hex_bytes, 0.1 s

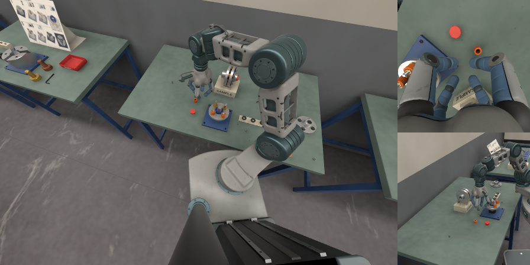R 10 564 498, 1 100 -1, 30 0 95, 37, tips 0 -28 157, 28 0 157, 0 28 158, -28 0 158. Base. Camera 683, 0 91 42, 100 0 0

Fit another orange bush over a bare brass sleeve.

87D8478D0800800800C43800800800800800800800800800800800800800800800
